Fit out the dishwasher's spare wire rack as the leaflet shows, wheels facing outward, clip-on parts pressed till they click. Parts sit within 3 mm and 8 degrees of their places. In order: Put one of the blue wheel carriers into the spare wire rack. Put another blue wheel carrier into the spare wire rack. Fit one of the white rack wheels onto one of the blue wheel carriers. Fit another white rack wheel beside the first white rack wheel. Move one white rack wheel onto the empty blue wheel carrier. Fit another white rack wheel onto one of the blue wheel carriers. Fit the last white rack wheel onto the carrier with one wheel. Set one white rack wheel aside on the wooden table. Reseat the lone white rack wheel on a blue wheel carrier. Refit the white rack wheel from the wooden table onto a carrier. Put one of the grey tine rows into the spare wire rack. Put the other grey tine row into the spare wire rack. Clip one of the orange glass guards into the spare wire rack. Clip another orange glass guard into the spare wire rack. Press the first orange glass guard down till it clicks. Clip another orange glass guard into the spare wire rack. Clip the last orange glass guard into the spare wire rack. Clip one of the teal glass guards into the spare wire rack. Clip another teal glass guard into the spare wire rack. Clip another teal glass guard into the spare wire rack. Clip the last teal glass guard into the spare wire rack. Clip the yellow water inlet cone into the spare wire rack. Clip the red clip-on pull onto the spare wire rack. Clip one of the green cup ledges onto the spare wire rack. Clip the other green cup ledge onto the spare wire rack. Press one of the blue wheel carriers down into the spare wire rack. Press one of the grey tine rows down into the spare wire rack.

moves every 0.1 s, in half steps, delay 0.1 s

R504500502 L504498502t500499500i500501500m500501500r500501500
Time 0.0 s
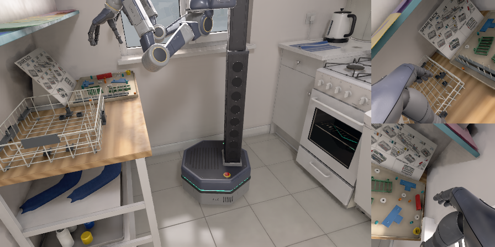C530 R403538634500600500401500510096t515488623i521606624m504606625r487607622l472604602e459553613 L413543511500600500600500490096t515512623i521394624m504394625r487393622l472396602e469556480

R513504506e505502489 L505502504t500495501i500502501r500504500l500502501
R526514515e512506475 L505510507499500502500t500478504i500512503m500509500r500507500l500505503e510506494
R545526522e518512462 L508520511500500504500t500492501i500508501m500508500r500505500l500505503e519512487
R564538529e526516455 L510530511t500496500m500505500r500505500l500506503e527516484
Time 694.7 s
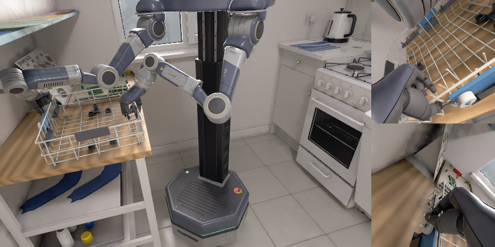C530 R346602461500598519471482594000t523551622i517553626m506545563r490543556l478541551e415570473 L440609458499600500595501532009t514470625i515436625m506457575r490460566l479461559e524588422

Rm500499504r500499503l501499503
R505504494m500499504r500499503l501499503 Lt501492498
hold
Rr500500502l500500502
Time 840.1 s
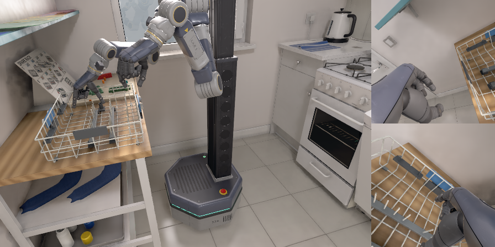C530 R392597469499600498404499471071t515488623i516605624m506544575r490540570l478539561e450567547 L457559415483599496586517548017t515476624i515431625m506457575r490459566l479460559e519578453

R484476543503504499500t500515501i500487501
R476466564503506499500t500512500i500487500r500500499
R472462576503506499500t500506500i500495500
R473462580503504499500t500504500i500495500
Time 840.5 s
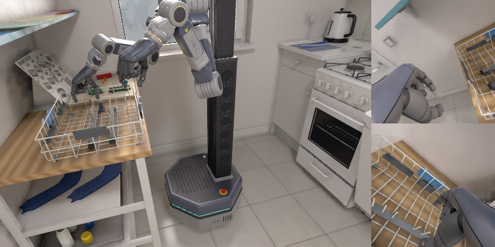C530 R389592477500600499404499474046t515506624i515590625m506543575r490541566l479539560e449569551 L457559415483599496586517548017t515476624i515431625m506457575r490459566l479460559e519578453

R471468579503504499500t500504500i500495500
R470484581t500504500
R468494580t500504500i500495500
R469498583t500503500i500495500
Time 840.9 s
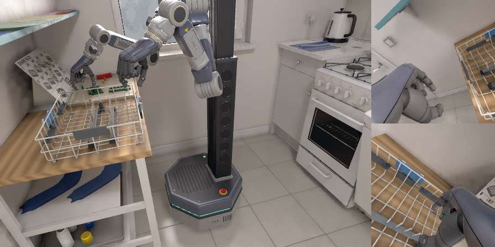C530 R382586494500600500403500476036t515511624i515583625m506543575r490540566l479539560e448571557 L457559415483599496586517548017t515476624i515431625m506457575r490459566l479460559e519578453

R468498585t500503500i500495500
R470500585t500503500i500495500
R468500585t500504500i500495500
R466500584t500504500i500495500
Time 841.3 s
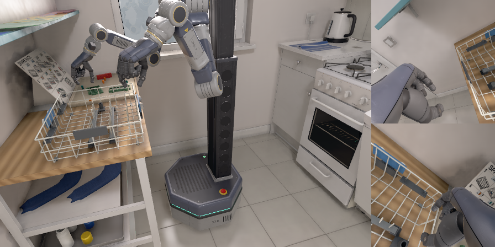C530 R375586512500600500403500476030t515515624i515577625m506543574r490540566l479539560e449575565 L457559415483599496586517548017t515476624i515431625m506457575r490459566l479460559e519578453

R465510581t500504500i500495500
R470530572t500504500
R474550563t500504500i500497500
R475562557t500504500
